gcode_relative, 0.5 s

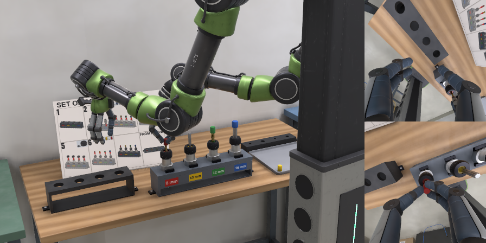R 510 170 1016, 1 1 -100, -40 -92 -1, 2, tips 0 -10 144, 12 7 146, -12 9 146. L 560 367 1057, 0 0 -100, 59 -80 1, 51, tips 0 35 146, 12 -33 146, -12 -33 147. Base. Camera -957 954 1690, 81 -47 -35, -51 -86 -3

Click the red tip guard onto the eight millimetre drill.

T1 G91 G1 X-0.7 Y0.0 Z14.8 A-0.1 B0.0 C0.5 S26.7
T1 M100 (thumb) 0.0 -23.9 5.7
T1 M100 (index) 0.0 21.9 3.9
T1 M100 (middle) 0.0 21.3 3.7
T2 G91 G1 X0.0 Y0.0 Z0.0 A0.0 B0.0 C0.0 S51.7
